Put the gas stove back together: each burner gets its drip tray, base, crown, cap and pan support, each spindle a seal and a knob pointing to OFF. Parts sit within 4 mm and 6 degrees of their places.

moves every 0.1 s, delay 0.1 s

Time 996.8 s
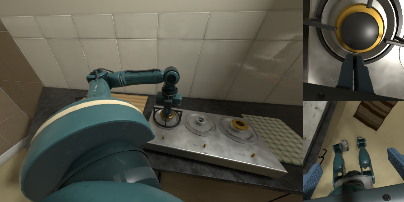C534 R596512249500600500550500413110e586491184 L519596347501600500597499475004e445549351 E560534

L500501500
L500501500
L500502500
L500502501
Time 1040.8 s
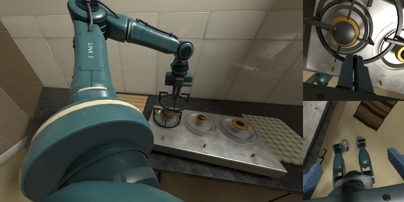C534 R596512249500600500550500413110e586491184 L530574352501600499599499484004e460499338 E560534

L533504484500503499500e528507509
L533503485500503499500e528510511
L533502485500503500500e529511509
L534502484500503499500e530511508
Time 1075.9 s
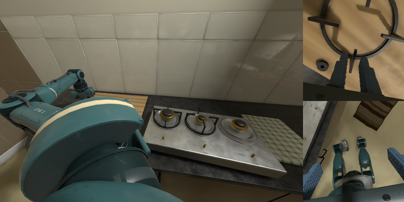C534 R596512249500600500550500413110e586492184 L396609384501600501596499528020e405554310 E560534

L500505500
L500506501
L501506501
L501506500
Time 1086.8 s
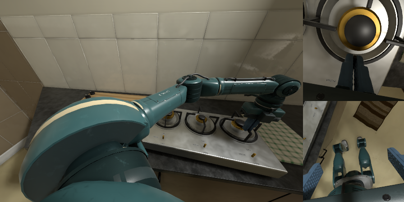C534 R596512249500600500550500413110e586491184 L607597326501600499597499474004e534548332 E560534

hold
hold
L500501500499500500538
hold
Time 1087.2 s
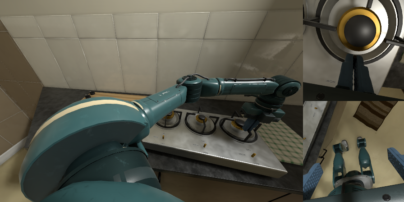C534 R596512249500600500550500413110e586491184 L608598326501600500597499474004e534549332 E560534

hold
hold
hold
hold
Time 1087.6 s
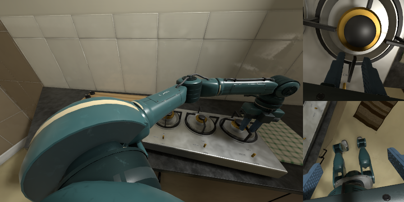C534 R596512249500600500550500413110e586491184 L608598326501600499597499474034e534549332 E560534

hold
hold
L500498500
L499494500
L498487501
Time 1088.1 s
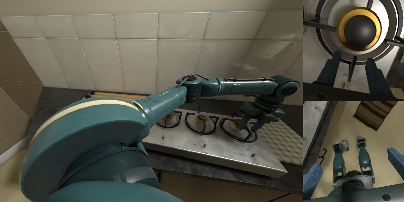C534 R596512249500600500550500413110e586491184 L607598326501600499597499474042e534549332 E560534

L496480503
L488480508500499500500
L476486516500497500500
L466492523500496500500e469496528
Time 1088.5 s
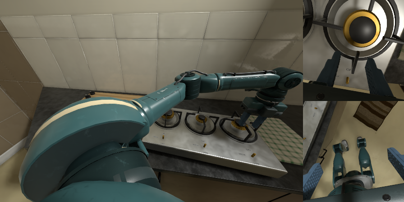C534 R596512249500600500550500413110e586491185 L605591328501600499597499475042e531546335 E560534

L460495527500496501500e462497529
L457495528500496501500e459499527
Re500499500 L455494526500496500500
L454495526500496500500
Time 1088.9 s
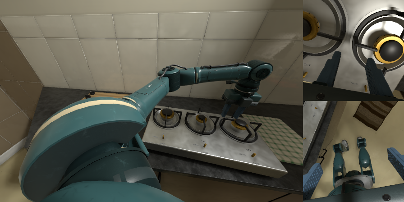C534 R596511249500600500550500413110e586491185 L588587339501600500598499481042e515544347 E560534

L454497527500495501500
L455501527499495501500
L456501527499494500500
L455500527500494501500
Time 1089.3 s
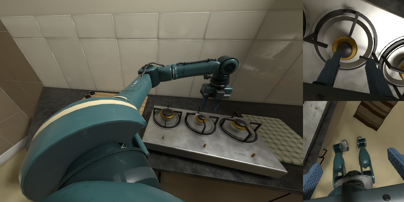C534 R596512249500600500550500413110e586491184 L568586350501600500599499488042e495545355 E560534

L455499528500494501500
L455499528500494500500
L455501529500494500500
L456503529500494501500
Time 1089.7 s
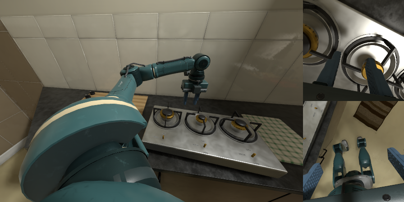C534 R596512249500600500550500413110e586491184 L549586362502600500600498497042e476547358 E560534

L456504529500494501500
L456505527500494500500
L454508525500493500500
L454509523500494501500
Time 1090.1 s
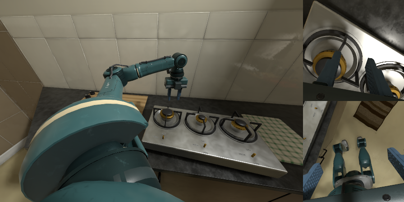C534 R596512249500600500550500413110e586491184 L532587373501600500600499505042e459548356 E560534

L455508524501494501500
L466505519501495500500
L483502509
hold
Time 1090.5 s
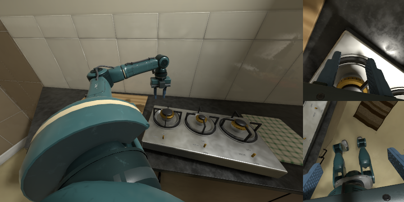C534 R596512249500600500550500413110e586491184 L511591384501600500599499515042e446548351 E560534

hold
hold
L480504509500498500500
L460508519500495500500
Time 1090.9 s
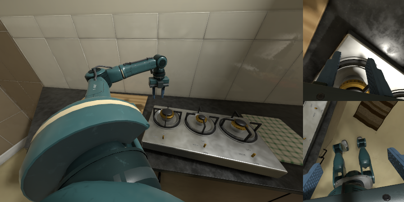C534 R596512249500600500550500413110e586491184 L510591385501600500599499515042e445547351 E560534

L452509522500493500500
L453508520500494500500
L453508520500494500500e481501489
L452509521500494500500e482503489
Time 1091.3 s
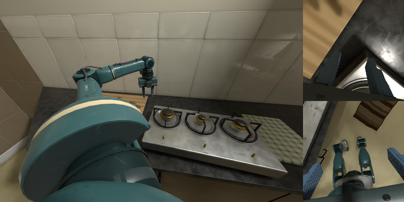C534 R596512249500600500550500413110e586491184 L491595393501600500597499524042e435546346 E560534

L452509521500494500500
L453509520500494501500
L455510518500495501500
L458511516501495500500
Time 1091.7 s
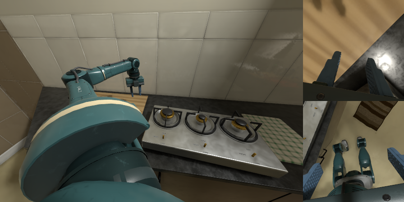C534 R596511249500600500550500413110e586491185 L471598402501600500595499532042e429546341 E560534

L462513514501496500500
L465515512500496500500
L467516510500497501500
L468515510501497501500
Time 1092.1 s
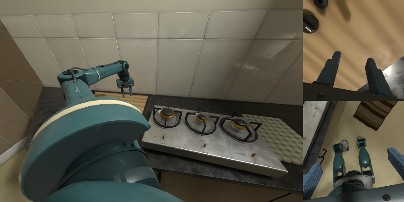C534 R596511249500600500550500413110e586491185 L453604408501600500592499539042e427546340 E560534

L469515510501497500500
L470516511500497500500
L470516511500497500500
L470516510500497500500
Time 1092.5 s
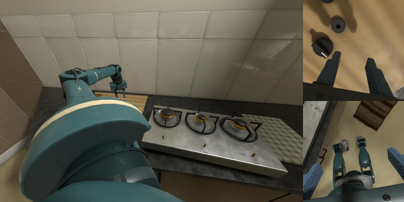C534 R596511249500600500550500413110e586491185 L440611413501600500590499543042e428546340 E560534

L475515507
L483514505500499501500
L490513503
L497510501501499500500
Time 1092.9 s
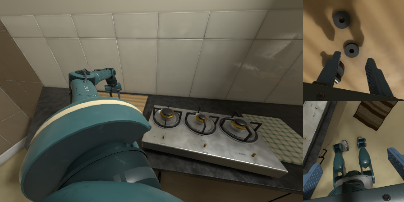C534 R596511249500600500550500413110e586491185 L430617416501600500589499545042e432548344 E560534

L499506500
L500503500500500500500
L500502500
hold
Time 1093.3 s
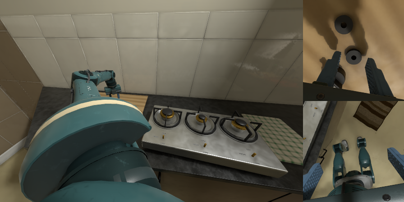C534 R596511249500600500550500413110e586491185 L428621417501600501589499546042e433548344 E560534

hold
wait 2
L501501500
L501503500
L501505500
